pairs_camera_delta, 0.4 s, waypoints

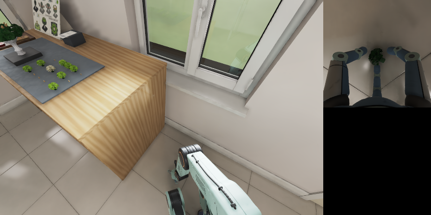R 109 570 1113, -10 47 88, 91 39 -10, 54, tips 0 -35 147, 30 17 147, -30 17 146. Base. Head -12 50. Camera 1250, 0 -64 -77

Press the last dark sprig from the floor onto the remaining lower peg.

position x=-2 y=-1 z=-1 rotation rx=+0.4 ry=+8.2 rz=-5.1 grip=+1 thumb thumb_x=+0 thumb_y=+0 thumb_z=+0 index index_x=+0 index_y=+0 index_z=+0 middle middle_x=+0 middle_y=+1 middle_z=+0 | base forward=+0 left=+0 turn_left=+0.0
